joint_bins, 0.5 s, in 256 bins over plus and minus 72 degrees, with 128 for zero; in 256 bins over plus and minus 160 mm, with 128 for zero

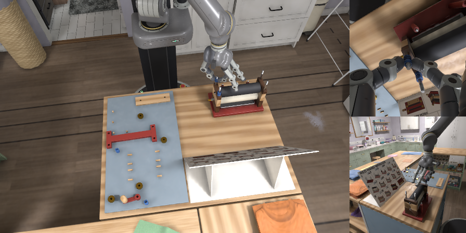R joints 19 18 57 123 -33 54 -25, 424 237 183, 2 5 -100, 50 87 5, 10, tips 0 -18 175, 30 107 171, 0 15 177, -30 94 177. Torso joints 806. Base. Camera 1158 -5 1055, -54 4 -84, 13 99 -4

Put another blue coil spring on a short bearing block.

124 132 124 129 124 123 133 0 128 128 128 128 128 128 128 128 128 128 128 128 128 128 128 128
